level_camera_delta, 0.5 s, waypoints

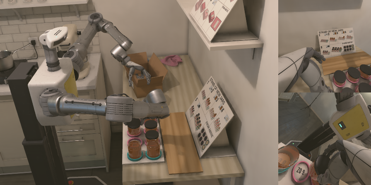R -78 944 1300, -6 96 29, -98 -11 15, 65, tips 12 12 134, 26 92 135, 7 95 136, -11 47 60. L -45 862 1593, 7 86 -50, -99 0 -12, 94, tips 10 4 133, 26 -106 136, 7 -106 135, -11 -44 71. Base. Camera 1101, -3 50 86, 100 5 0

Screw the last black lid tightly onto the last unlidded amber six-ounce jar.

R498533504472401480485t503538492i498481498m500479496r500500500 L516510643518500503500t500500500i500500500m500499500r500500499 B500500500
